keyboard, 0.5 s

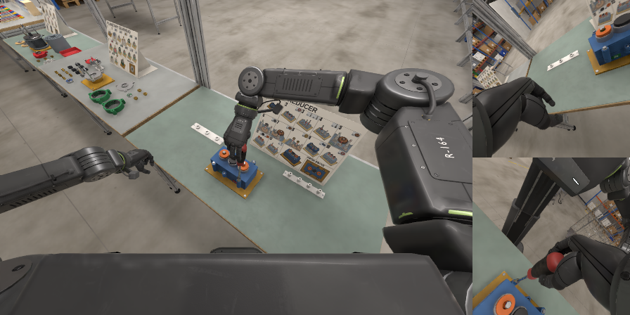R 13 405 292, 0 100 -1, -47 0 -88, 27, tips 13 19 105, 20 58 105, 5 58 106, -8 33 55, -18 32 50. L -322 508 296, 0 100 0, -17 0 -99, 10, tips 13 -24 105, 13 -56 106, 5 -37 62, -9 -34 55, -18 -33 50. Base. Head 0 56. Camera 1551, 0 83 56, 100 0 0

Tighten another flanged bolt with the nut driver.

R> d1 e54 x18 thumb 3 24 -9 index -1 -9 -4 middle -1 -9 -5 ring 0 -1 -3 little 1 1 -3 L> x1
